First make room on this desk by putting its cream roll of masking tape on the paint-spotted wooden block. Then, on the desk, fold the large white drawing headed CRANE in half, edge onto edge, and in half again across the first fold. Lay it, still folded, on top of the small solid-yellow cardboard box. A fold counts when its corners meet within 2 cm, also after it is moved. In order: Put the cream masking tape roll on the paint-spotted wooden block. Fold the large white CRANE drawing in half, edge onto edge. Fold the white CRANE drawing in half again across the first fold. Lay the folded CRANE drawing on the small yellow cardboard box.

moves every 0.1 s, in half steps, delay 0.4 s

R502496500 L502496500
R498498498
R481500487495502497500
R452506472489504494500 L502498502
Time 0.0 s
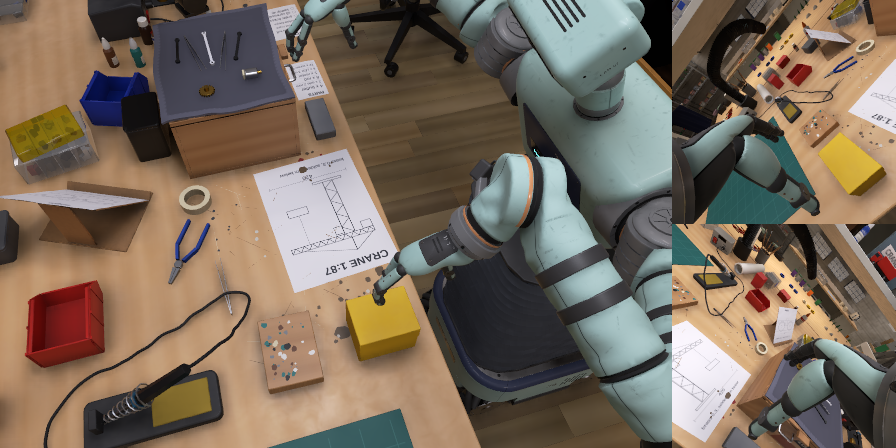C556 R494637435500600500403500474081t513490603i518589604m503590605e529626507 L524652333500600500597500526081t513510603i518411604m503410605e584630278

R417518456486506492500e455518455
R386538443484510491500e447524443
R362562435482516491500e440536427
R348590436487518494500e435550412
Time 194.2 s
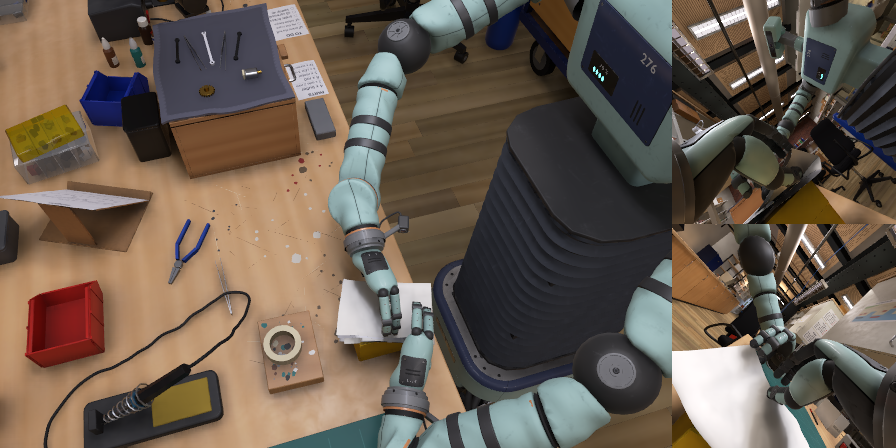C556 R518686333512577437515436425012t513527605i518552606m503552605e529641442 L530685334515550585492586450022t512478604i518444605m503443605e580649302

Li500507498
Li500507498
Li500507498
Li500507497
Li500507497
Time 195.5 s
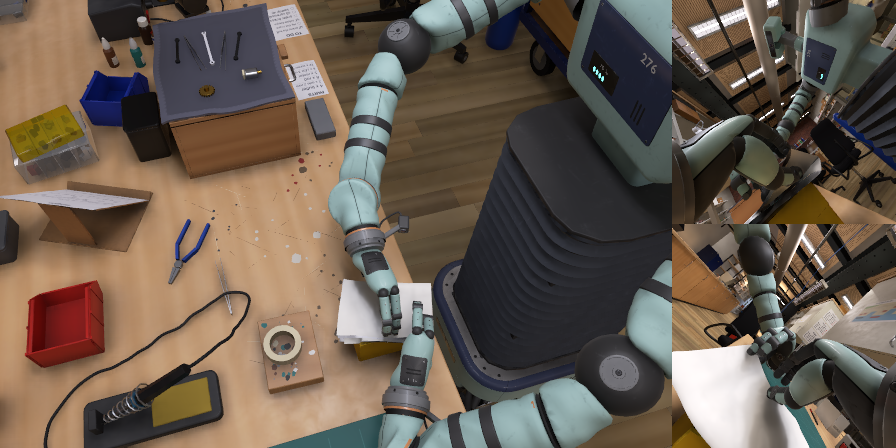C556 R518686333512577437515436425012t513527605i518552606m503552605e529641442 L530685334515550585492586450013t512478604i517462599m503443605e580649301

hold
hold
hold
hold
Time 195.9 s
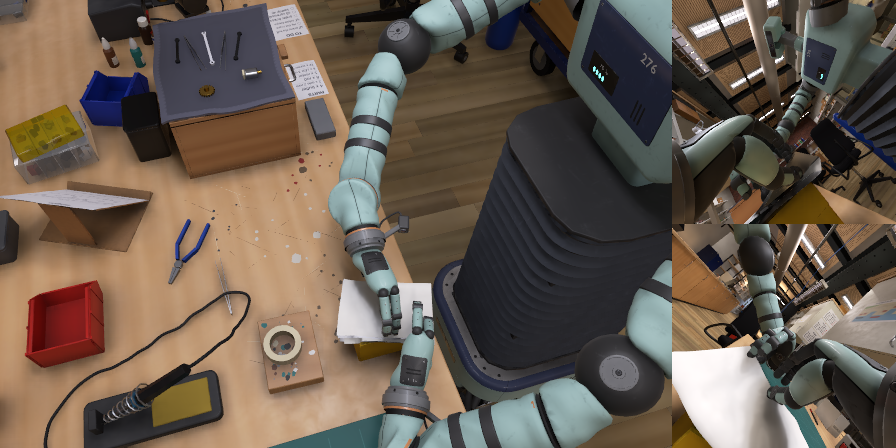C556 R518686333512577437515436425012t513527605i518552606m503552605e529641442 L530685334515550585492586450010t512478604i517467594m503443605e580649301

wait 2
L505496503501500504500
L507494503503500518500
L509492503505500530500
L509494503507500537500
L507494503507500539500
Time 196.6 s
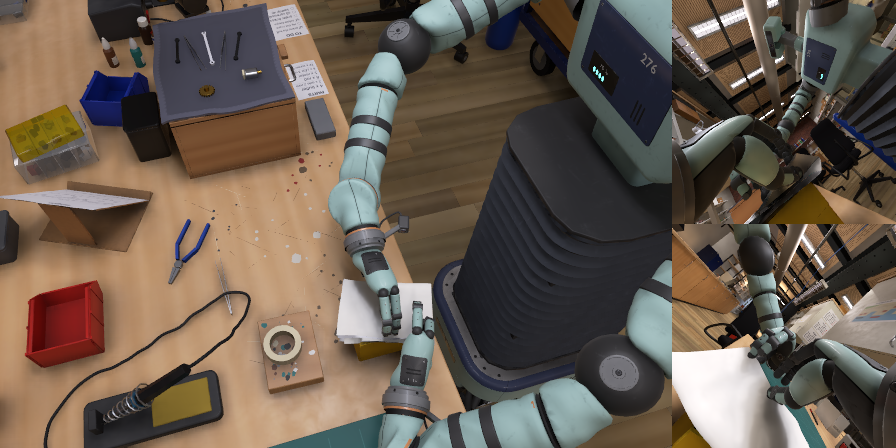C556 R518686333512577437515436425012t513527605i518552606m503552605e529641442 L530685334515550585492586451010t512478604i516469593m503443605e580649301

L507494503505500538500
L507494503505500538500
L507496503507500539500
L507496503507500539500
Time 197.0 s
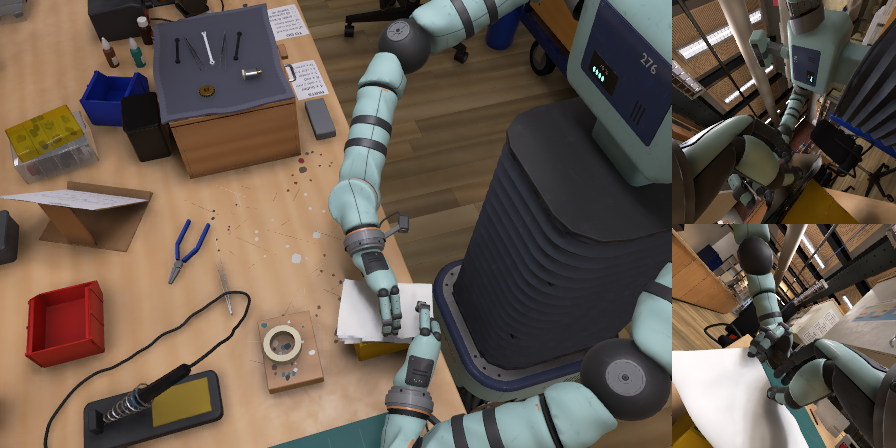C556 R518686333512577437515436425012t513527605i518552606m503552605e529641442 L530685334503548587472584454010t513478604i516469593m503443605e582649300

L507496503507500537500
L507498503507500537500
L507498503507500537500
L505498503505500538500
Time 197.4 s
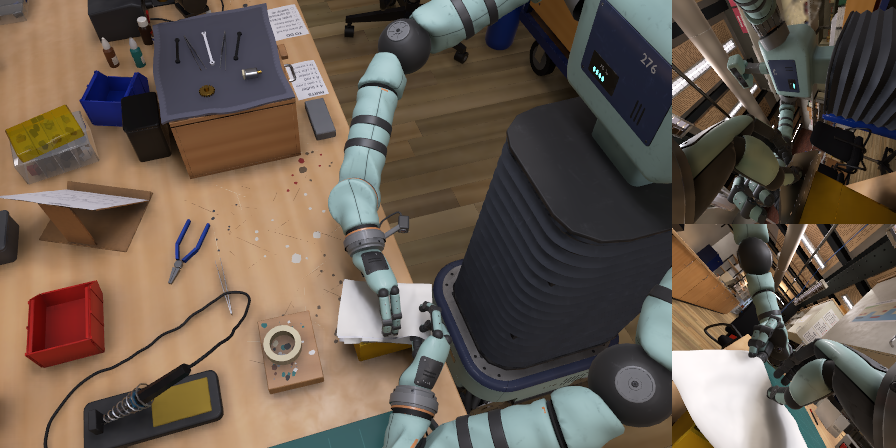C556 R518686333512577437515436425012t513527605i518552606m503552605e529641442 L531685334489543590448574458010t513479604i516469593m503443605e584649298

L505500503505500540500
L504500501506500535500
L502498502504500522500
L503496504
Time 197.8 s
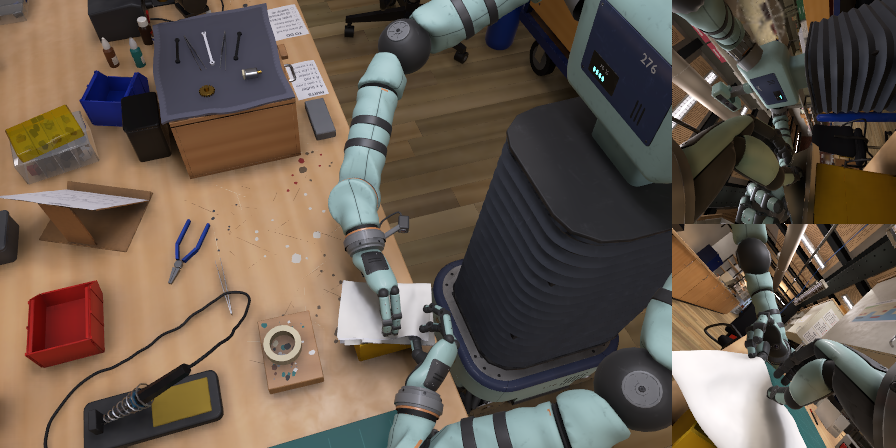C556 R518686333512577437515436425012t513527605i518552606m503552605e529641442 L531685334478533592429559462010t513479604i516469593m503443605e585649297

hold
hold
L505496503503500516500
L507496503506500531500
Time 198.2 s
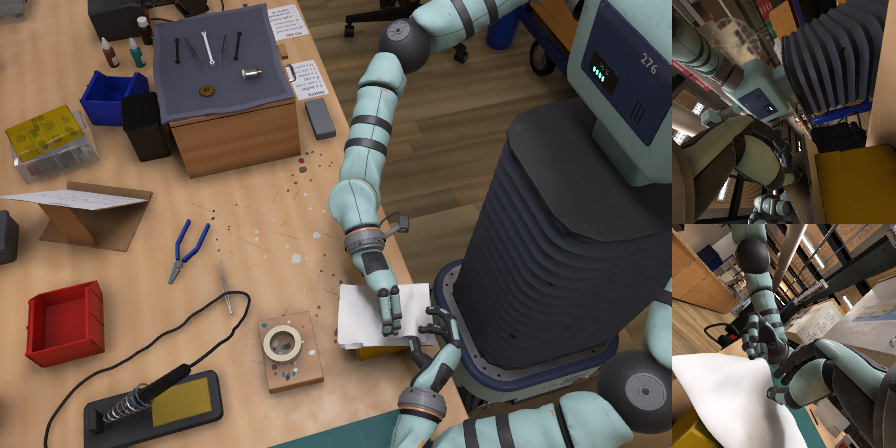C556 R518686333512577437515436425012t513527605i518552606m503552605e529641442 L531685333472525593418544464010t513479604i516469593m503443605e585649297

L509498503507500537500
L507498503505500538500
L505498503505500538500
L505498503506500535500
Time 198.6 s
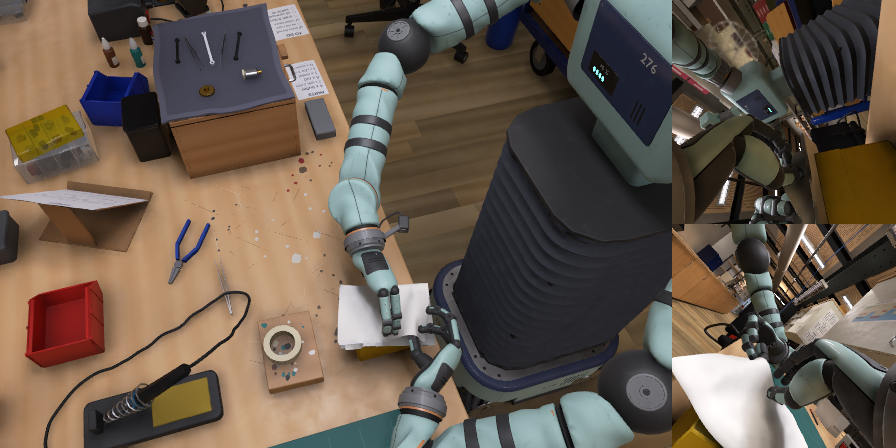C556 R518686333512577437515436425012t513527605i518552606m503552605e529641442 L531685333470521593414537464010t513479604i516469593m503443605e586649296

L505498503504500522500
hold
hold
hold
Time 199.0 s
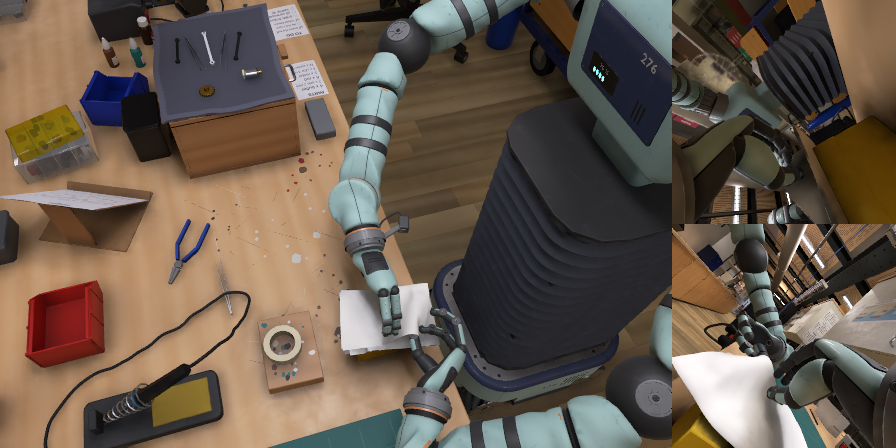C556 R518686333512577437515436425012t513527605i518552606m503552605e529641442 L532685333466507594407513466010t513479604i516469593m503443605e588649295

hold
Rt499500500
L502496502
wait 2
Rt500499500
hold
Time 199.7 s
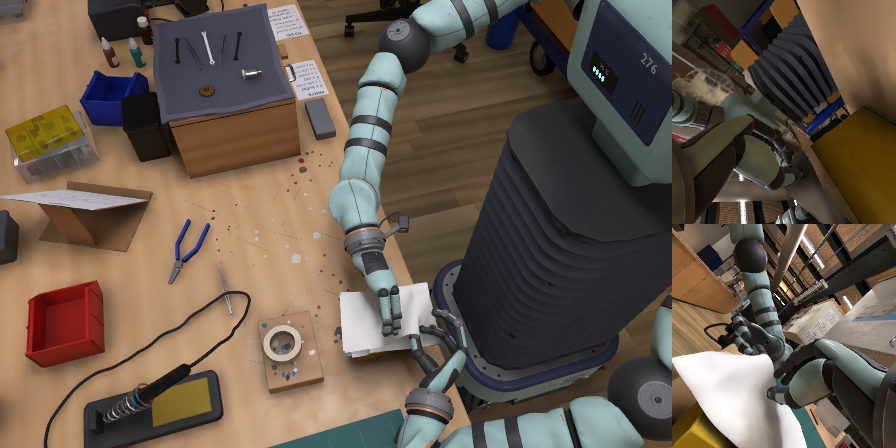C556 R518686333512577437515436425012t513527604i518552606m503552605e529641442 L532685333466504594406508466010t513479604i516469593m503443605e588649295

L503494504499500494500i501470513
L503492504496500480500t499499500i500464514
L501492504495500470500i497462511
L501492504494500469500i498490502
L501492504494500469500i501506499
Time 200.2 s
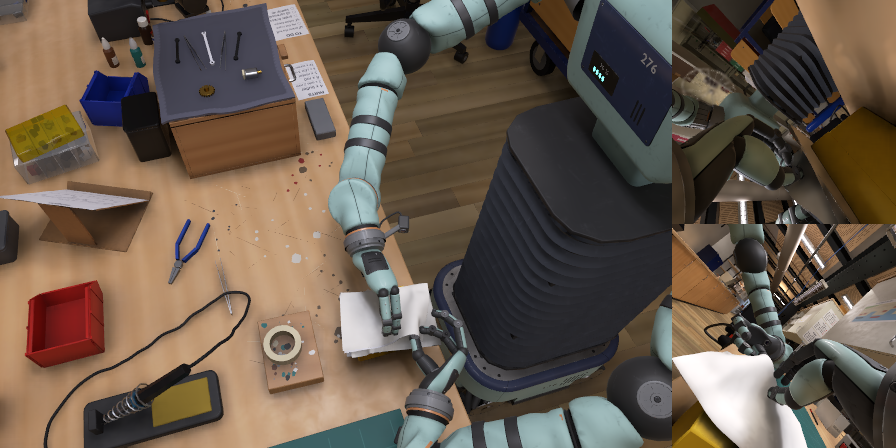C556 R518686333512577437515436425012t512527604i518552606m503552605e529641442 L532685333466505594407510466012t513479604i517465596m503443605e588649295

L501492504495500470500t500497500i502497500
L500494502495498470500t501487498i501493499m500507499
L500494498495492472500t501483497i500494499m500509499
L499494492496488476500t500503500i500511499m500499500
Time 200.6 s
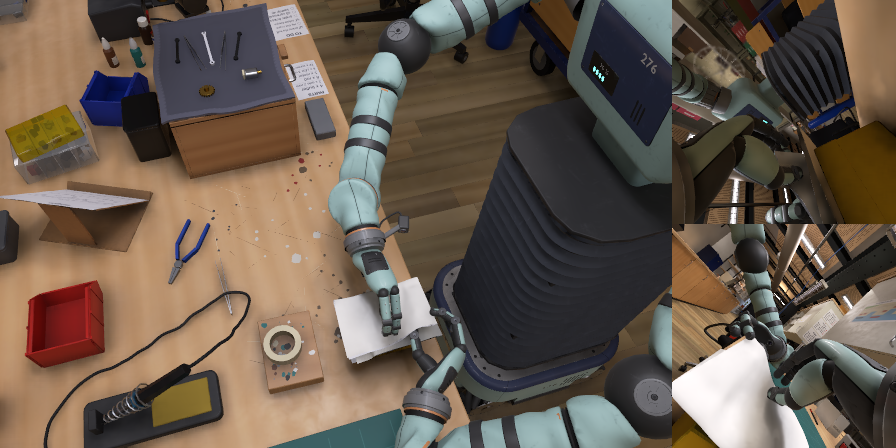C556 R518686333512577437515436425013t512527604i518552606m503552605e529641442 L532685333469517593411530465026t513478604i516436606m503443605e587649296

L499494484496484478500
L498492478496482476500
L498492476497482474500
L493490475497482472500
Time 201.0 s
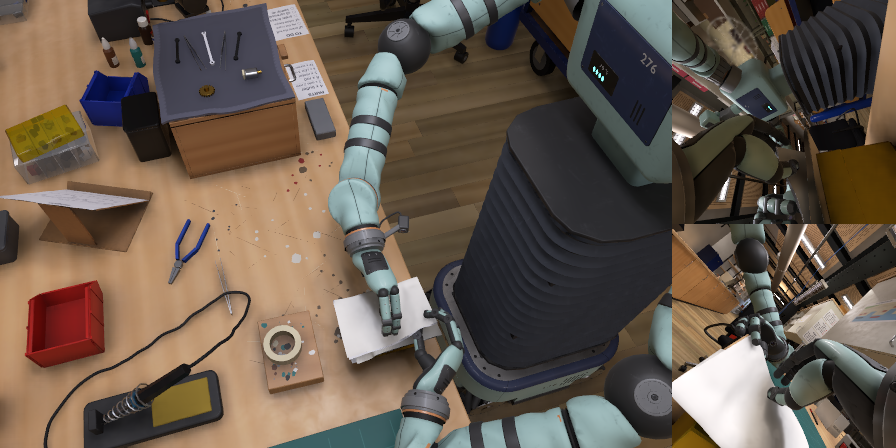C556 R518686333512577437515436425013t512527604i518552606m503552605e529641442 L531685332468526591421546459012t513466603i517433606m503449605e588649295

L491490475497482472500
L490488479499484472500
L489488482501486469500
L487486482501488469500
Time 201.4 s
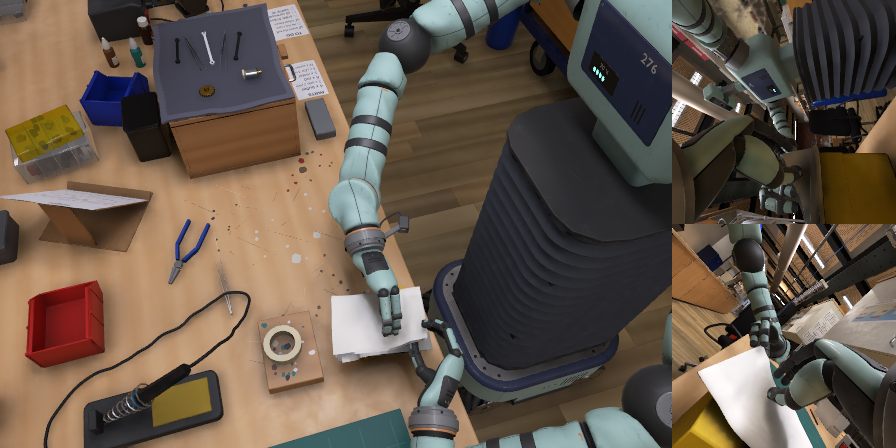C556 R518686333512577437515436425013t512527604i518552606m503552605e529641442 L529684326463536586438559448021t513477604i518443606m503443605e592649292

L485486484503490469500
L483486487503492469500
L483486487503492469500
L488488490500492478500
